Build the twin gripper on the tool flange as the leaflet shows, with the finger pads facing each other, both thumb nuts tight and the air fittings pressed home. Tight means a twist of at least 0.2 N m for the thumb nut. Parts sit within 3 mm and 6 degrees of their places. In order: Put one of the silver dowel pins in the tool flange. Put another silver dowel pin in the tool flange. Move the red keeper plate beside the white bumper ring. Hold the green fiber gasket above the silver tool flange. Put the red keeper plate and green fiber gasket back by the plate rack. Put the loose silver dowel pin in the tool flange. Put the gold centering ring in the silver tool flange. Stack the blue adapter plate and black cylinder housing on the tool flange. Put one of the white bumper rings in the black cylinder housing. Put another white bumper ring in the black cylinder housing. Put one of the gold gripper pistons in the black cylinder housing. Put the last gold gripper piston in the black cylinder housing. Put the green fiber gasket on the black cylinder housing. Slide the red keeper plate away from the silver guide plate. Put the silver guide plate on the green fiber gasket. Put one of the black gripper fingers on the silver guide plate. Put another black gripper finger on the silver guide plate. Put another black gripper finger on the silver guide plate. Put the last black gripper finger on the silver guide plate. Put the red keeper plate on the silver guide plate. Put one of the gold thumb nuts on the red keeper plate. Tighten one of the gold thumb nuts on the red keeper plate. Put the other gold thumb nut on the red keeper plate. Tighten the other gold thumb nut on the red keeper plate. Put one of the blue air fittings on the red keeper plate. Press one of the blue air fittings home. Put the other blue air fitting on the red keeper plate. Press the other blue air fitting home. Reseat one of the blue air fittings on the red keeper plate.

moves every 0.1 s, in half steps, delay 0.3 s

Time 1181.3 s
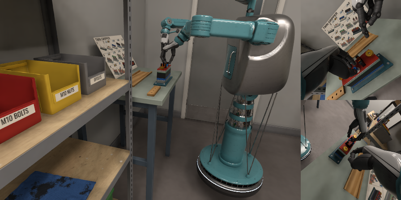C522 R530546607502599511471512405000t532578595i529610622m506540564e596497656 L532554562496600502596504472013t515467624i524440625m506439625e560499481

L499510498
L500510500
L500506500
L500504500
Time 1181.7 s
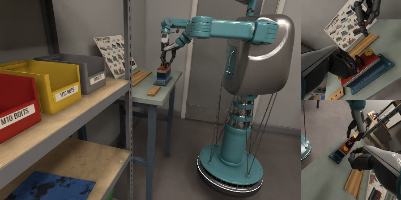C522 R530546607502599511471512405000t532578595i529610622m506540564e596497656 L532555562491600502595509472013t515467624i524440625m506439625e560500480

hold
hold
Lt500497500i500502500m500502500
Lt500495500i500504500m500505500
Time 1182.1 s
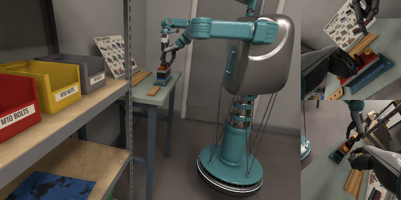C522 R530546607502599511471512405000t532578595i529610622m506540564e596497656 L532557562491600502596509472013t515467624i524440625m506439625e560501480

Lt500495500i500505500
Lt500495500i500505500m500505500
Lt500499500i499501500m500501500
Lt501495498i499502499m500502498
Lt501492497i498503498m500503498
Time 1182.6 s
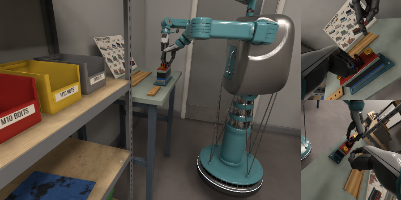C522 R530546607502599511471512405000t532578595i529610622m506540564e596497656 L532557562491600502596509472006t515464625i525443626m506443626e560501480

hold
Lt501492498i499505499m500504499
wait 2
Lm500504498
hold
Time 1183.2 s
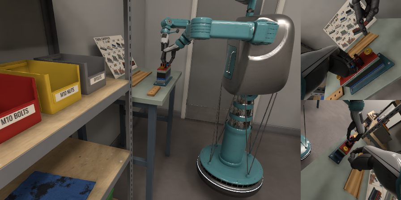C522 R530546607502599511471512405000t532578595i529610622m506540564e596497656 L532557562491600502596509472004t515462624i524443626m506443625e560501480

hold
hold
L500498500
hold
L498496501
hold
L500496500
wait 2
L500498500
L500500500t501494498i499503499m500503499
Lt500498500i500501500m500501500
Lt500501500i500499500m500499500
Lt500501500i500499500m500499500
Lt500502500i500498500m500498500
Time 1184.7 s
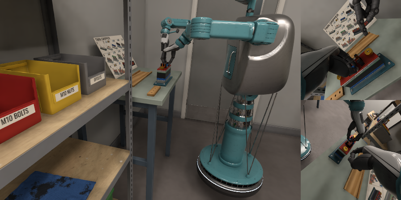C522 R530546607502599511471512405000t532578595i529610622m506540564e596497656 L532556562491600502596509472007t515464625i524443626m507443626e560501480

Lt500502500i500497500m500497500
Lt500503500i500497500m500496500
Li500497500
Lm500499500
Li500500499
hold
L500496500t501500500m500501500
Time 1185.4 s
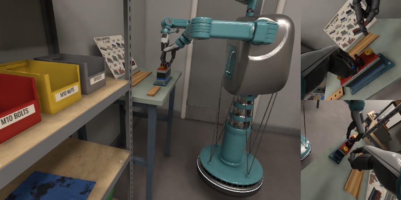C522 R530546607502599511471512405000t532578595i529610622m506540564e596497656 L532556562491600502596509472014t514467625i524439626m507438626e560501480

L500492500
L500486500
L500484500501500497500
L496484502
L492486502499500498500
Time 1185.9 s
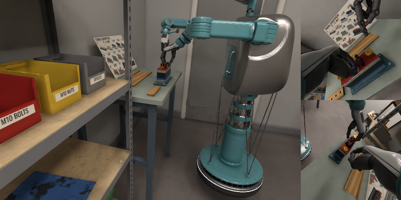C522 R530546607502599511471512405000t532578595i529610622m506540564e596497656 L532555562491600502596509472013t515467625i524439625m507439626e560500480

L488488503498500496500
L485492505498500496500
L479496508498500496500
L478500506498500496500e498494510
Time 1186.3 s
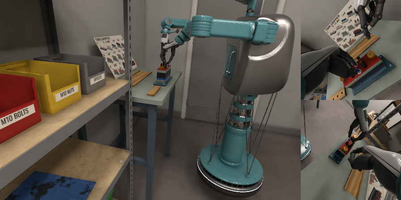C522 R530546607502599511471512405000t532578595i529610622m506540564e596497656 L531552562493600502596507472013t515467625i524439625m507439626e560499480

Re500494500 L478504506500500496500
L480506505500500496500
L487508504
L495514503
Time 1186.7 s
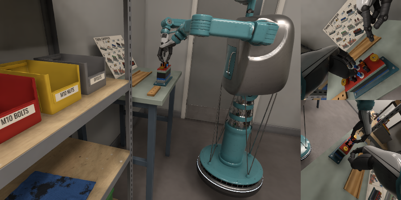C522 R530547607503599511471512405000t532578595i529610622m506540564e596497656 L527552563496600501596504472013t515467625i524439625m507439626e560498482

L496514502
L497510499
hold
L500502500
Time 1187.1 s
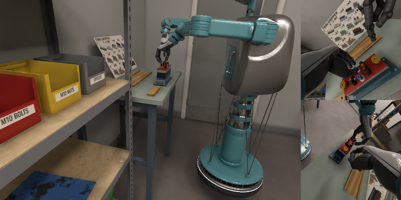C522 R530546607502599511471512405000t532578595i529610622m506540564e596496656 L524554564498600501596502472013t515467625i524439625m507439626e560499484

hold
hold
L500502500
L500506500t500498500i500502501m500502500
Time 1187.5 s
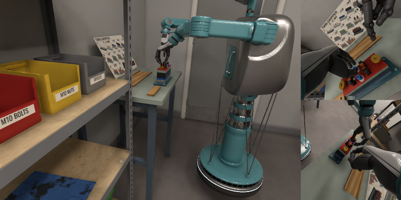C522 R530546607502599511471512405000t532578595i529610622m506540564e596496656 L524555564498600501596502472013t515467625i524439625m507439626e560499484

L498506501t500495499i499501500m500502499
L498506501t500491497i499503499m500504498
L500506500t500499500i500501500m500501500
hold
L500504500i500499500
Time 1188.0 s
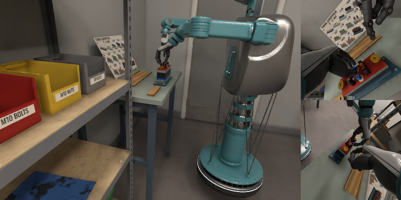C522 R530546607502599511471512405000t532578595i529610622m506540564e596496656 L524556564498600501596503472010t515466625i524440626m507441626e560500484

Lt500496499i500501499m500502499
Lt501491497i499504498m499505498
hold
Lt500493498
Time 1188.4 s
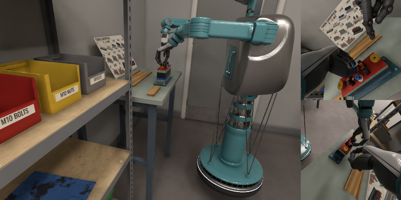C522 R530546607502599511471512405000t532578595i529610622m506540564e596496656 L524556564498600501596503472009t515465625i524441626m507442625e560501484

hold
Lt500497499i500502500m500502499
hold
hold
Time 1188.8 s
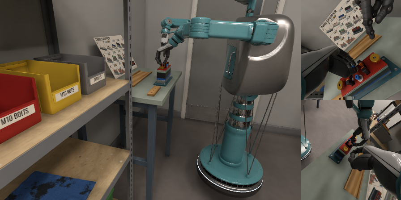C522 R530546607502599511471512405000t532578595i529610622m506540564e596496656 L524557564498600501596503472005t516462624i524442625m506443625e560501484

hold
L500498500
hold
L500496500
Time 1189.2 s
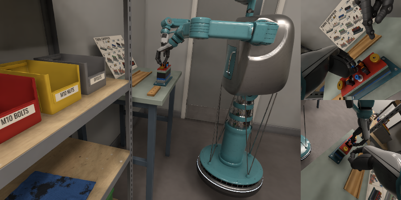C522 R530546607502599511471512405000t532578595i529610622m506540564e596496656 L524557564498600501596503472005t516463624i524443625m506443625e560501484

hold
L500498500
hold
hold
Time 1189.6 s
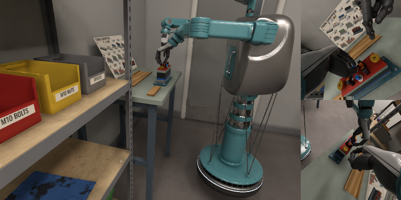C522 R530546607502599511471512405000t532578595i529610622m506540564e596496656 L524556564498600501596503472005t516463624i524443625m506443625e560500484

hold
L500502500
hold
L500504500t499496499
hold
L500502500
L500502500
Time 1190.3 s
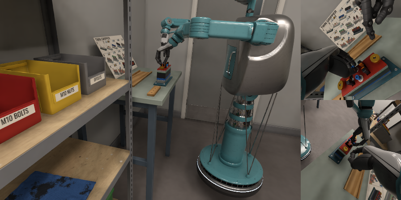C522 R530546607502599511471512405000t532578595i529610622m506540564e596496656 L524556564498600501596503472005t516463624i524443625m506443625e560500484

Lt500497499
L500502500t500499500i500501500m500501500
Lt500501500i500499500m500499500
Lt500501500i500498500
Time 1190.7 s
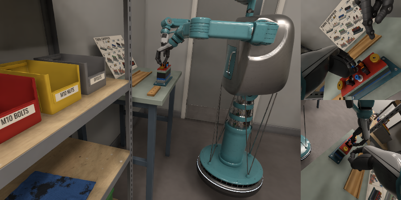C522 R530546607502599511471512405000t532578595i529610622m506540564e596496656 L524557564498600501596503472005t515463624i524443625m506443625e560501484

Lm500499500
hold
hold
L500496500
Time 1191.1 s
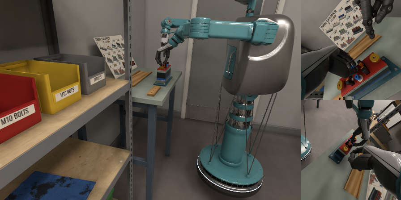C522 R530546607502599511471512405000t532578595i529610622m506540564e596496656 L524557564498600501596503472007t515464624i524442625m506442625e560501484

L500492500i500501500
L500488500
L500486500
L500486500
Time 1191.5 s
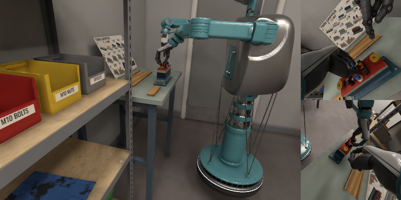C522 R530546607502599511471512405000t532578595i529610622m506540564e596496656 L524557564498600501596502472008t515464624i524441625m506442625e560501484

L500484500t500501500i500499500m500499500
L500482500
L501482497499500498500
L505480491t500501500i500499500m500499500
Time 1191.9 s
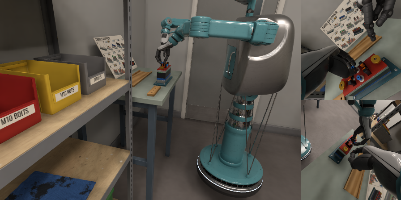C522 R530546607502599511471512405000t532578595i529610622m506540564e596496656 L524554564498600501596502472008t515464624i524442625m506441625e560500484

L508478485t500501500
L515482480i500499500
L517488476499500498500t500501500
L517494474
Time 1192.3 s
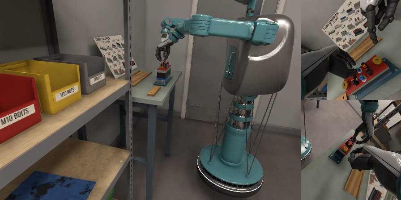C522 R530546607502599511471512405000t532578595i529610622m506540564e596496656 L525550563498600501596502472010t515465624i524441625m506440625e560497483

L518498473499500498500e503490474
R499500494 L518500473
R497498488 L518500473499500498500
R495496480 L518502473
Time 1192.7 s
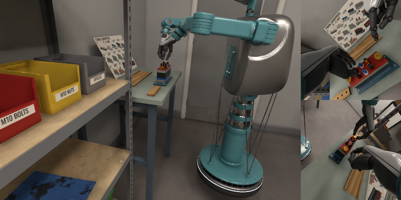C522 R530546607502599511471512405000t532578595i529610622m506540564e596496656 L529547558499600501596501472012t515467624i524440625m506440625e560495476

R495496476 L520504473499500498500
R494496474 L518506473
R495496471 L517506474499500498500
R495498471 L514506478
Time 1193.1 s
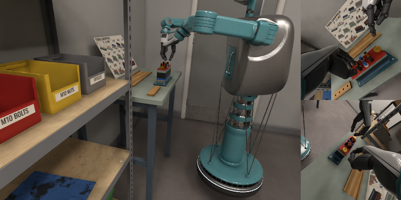C522 R529546604502599511471512405000t532578595i529610622m506540564e595496655 L532547553500600500596500472012t515467624i524440625m506440625e561495472

R494498474 L510504484499500498500
R495498476 L505502493
R494498474
R494498474e490490483
